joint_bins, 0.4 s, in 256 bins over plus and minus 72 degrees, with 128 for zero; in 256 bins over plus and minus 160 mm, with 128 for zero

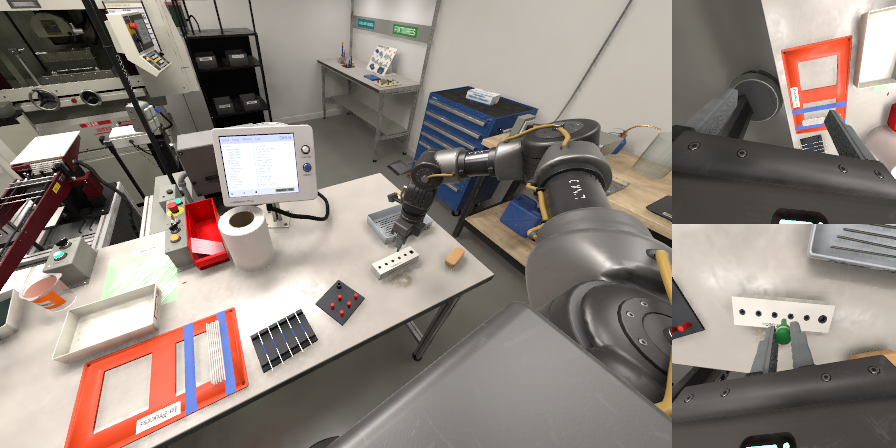R joints 96 63 -122 93 -58 0 -77, 484 -507 118, 8 3 -100, 28 -96 0, 17. L joints 140 55 -135 123 -75 22 -150, 420 402 348, 1 -1 -100, 87 -50 1, 110. Torso joints 921. Base. Camera 121 -42 721, 62 -37 -69, -51 -86 0

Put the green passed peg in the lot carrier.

124 133 129 116 131 133 112 1 128 128 128 128 128 128 128 255 128 128 128 128
